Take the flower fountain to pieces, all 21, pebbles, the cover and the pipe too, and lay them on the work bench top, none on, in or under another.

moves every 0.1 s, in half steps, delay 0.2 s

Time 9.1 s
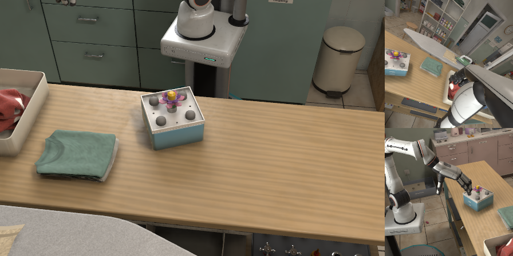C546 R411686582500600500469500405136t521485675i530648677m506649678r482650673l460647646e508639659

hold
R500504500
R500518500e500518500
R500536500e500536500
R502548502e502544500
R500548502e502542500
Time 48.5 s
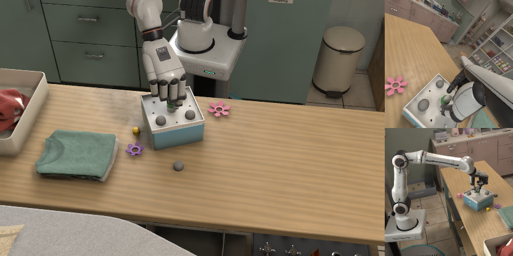C546 R483741513500600500545500411018t521539677i521596678m509562605r486557593l469556585e495657637

R500500502i500496500
Rt500505500i500495500
Rt500499500i500495500
Rt500502499i500498499
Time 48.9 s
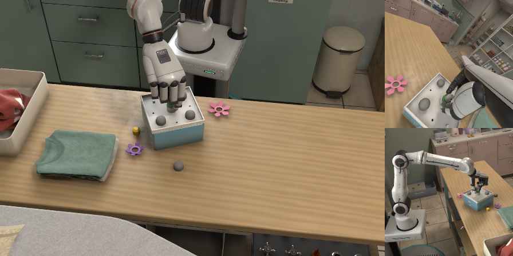C546 R483743513500600500545500411012t522544677i522592678m509562605r486557593l469556585e495657637

Rt500507498i500494498m500500497r500500498l501500498
Rt501514496i501491497m500499495r500500496l501501496
R500494502t501514496i501489497m500499495r500500496
R500472502i502489497m500500495r500500496l501501496
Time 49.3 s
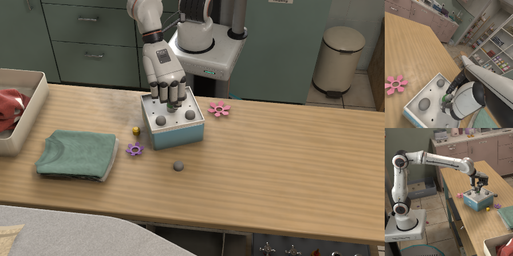C546 R483743513500600500545500411010t521544677i522590678m509562604r486557592l470556584e495657637

R498444502t501512497m500500495r500500496l501501497
R496426506r500501496l501501497
R493424510500498500500m500500496r500501496l500501497
R487440519500494500500m500500496r500501496l500501497
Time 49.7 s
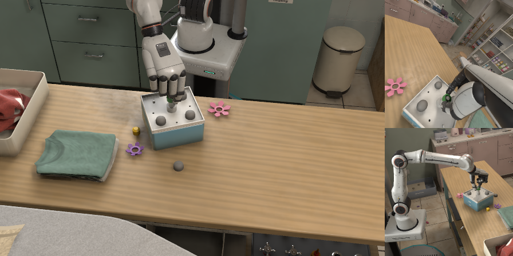C546 R483735514500600500545500411009t522546676i522590678m509562597r486557587l470557579e496657638

R476464532502490500500
R467500544502488500500m500500496r500501496l500501497
R460528553502486498500
R452552561502482498500m500501497r499502498l500501497
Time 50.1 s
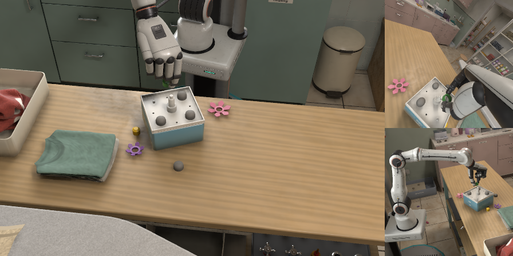C546 R479724518499600499549500413009t522546676i522590678m509562593r486558583l469558575e496656641

R447562566502480500500
R451564565502482500500m500502499r499502499
R458558555502484500500
R463568547502486500500
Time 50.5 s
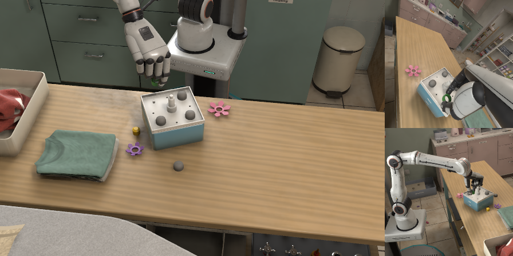C546 R469736531500600499560499420009t522546676i522590678m509563590r486560580l469560572e495656644

R467580544502488500500
R469590544504488500500
R469586542502488500500
R476574532502490500500
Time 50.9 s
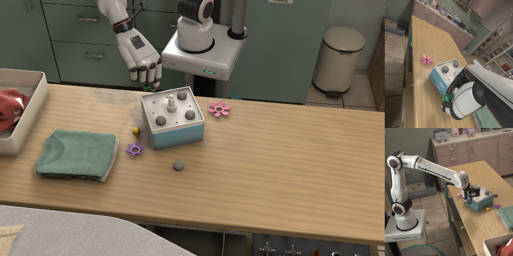C546 R461751541500600499568499427010t522546676i522590678m509564589r485560580l469560572e493656643

R484554521502494500500
R493538512
R498530506t501508498i501491498
R500516502500500502500t500503499i500497499
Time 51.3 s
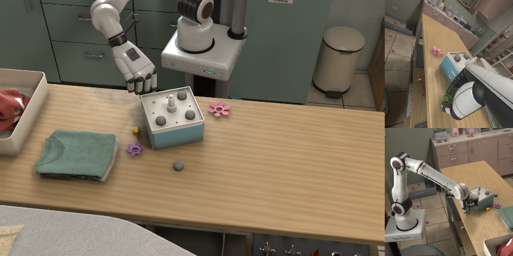C546 R457766547501600500572500431010t522546676i522590678m509564589r485560580l469560572e488658639

Rt500499500i500501500
Rt500499500i500502500
Rt500499500i500502500
Rt500498500i500503500
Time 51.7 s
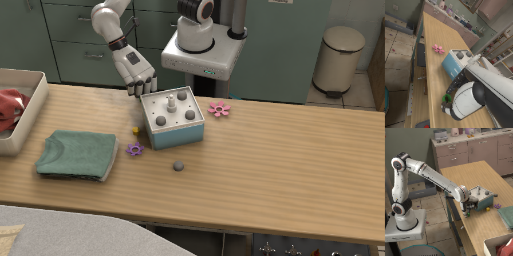C546 R456769547500600500572500431012t522544676i522591678m509564589r485560580l469560572e487658638

Rt500493500i500506500m500499502r500499502l500499502
Rt500493500i500507500m500501505r501496504
Ri499507500m500499508r500498508l501497507
Rm499500508r500499506l501498504
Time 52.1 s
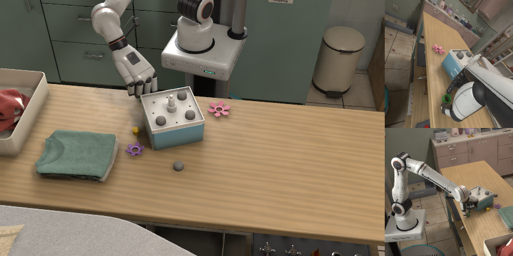C546 R456769547500600500572500431019t521540676i522596678m509563591r486560581l469559573e487658638

Rt500499500m499500508r500500504l501498508
Rm500500503r500500503
Rm500500503r500500503l501499506
Ri500499500m500500503r500500503
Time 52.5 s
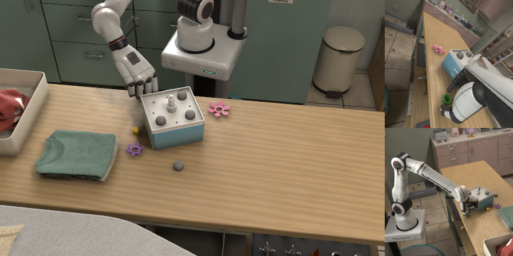C546 R456769547500600500572500431025t521536676i521602678m509563601r486557588l469556580e487658638

Rr500500503
Ri500498501m500500503r500500503
Ri500497501m500499502
Rm500499502
R500490502i500497500
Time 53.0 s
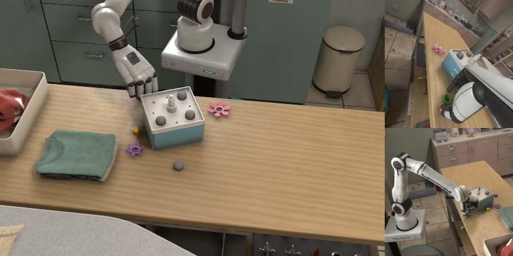C546 R456769547500600500572500431024t521536676i521601678m509563604r486557593l470555585e487658638

R500470502
R508448497500498500500i500498499
R521434489500494500500i500498499
R531426482500492500500t500501500i500498499
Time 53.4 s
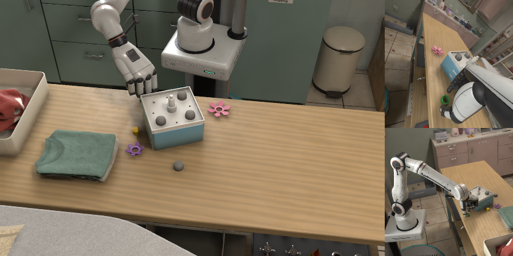C546 R456765547500600500572500431023t521536676i521599679m509562605r486557594l470555585e488658639

R540418479500492500500
R540422479500492500500
R537436481500492498500
R542458477502490498500
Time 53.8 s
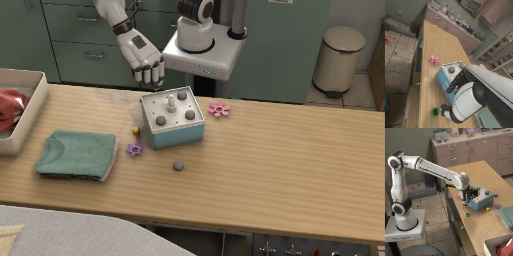C546 R464748543499600499576500435021t521537676i522597678m509562605r486557594l470555585e492657642

R552476470500488498500
R569486461500486498500
R579488456500484498500
R575490457500484500500
